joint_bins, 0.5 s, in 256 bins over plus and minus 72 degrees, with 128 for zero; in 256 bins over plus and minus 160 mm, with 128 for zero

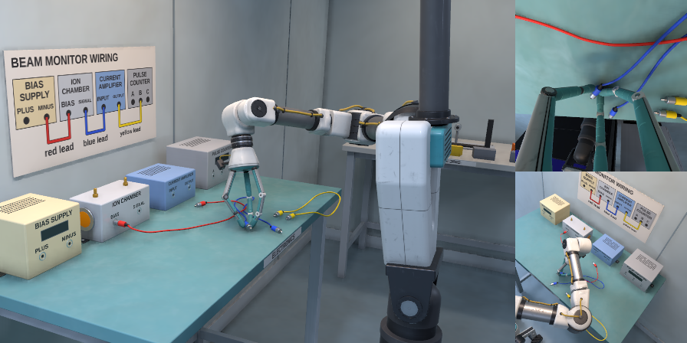R joints 76 60 -67 117 105 -96 -171, 468 -213 15, -26 25 -93, -65 -76 -2, 5, tips 0 -19 198, 1 2 198, -6 2 200. Torso joints 280. Base. Camera -110 1046 525, 39 -88 -26, -91 -42 4

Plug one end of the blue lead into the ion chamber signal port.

133 128 132 128 134 123 131 33 128 122 131 136 133 135 120 133 135 128 128 128 128
